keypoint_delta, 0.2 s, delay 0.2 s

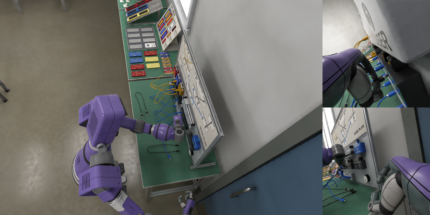R 268 1456 237, -26 50 82, 72 -47 51, 12, tips 18 28 106, 18 66 108, 6 43 74, -10 40 66. L 257 1423 765, 13 86 49, 13 47 -87, 1, tips 19 -34 107, 19 -55 108, 7 -45 62, -11 -43 56. Base. Camera 1576, 7 85 52, 100 -8 0

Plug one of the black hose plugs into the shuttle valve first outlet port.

R500500500497503498503498502t500500500m500500499r500500499 L505500501499498503500502495t501485491i502512492m500500500r500500500
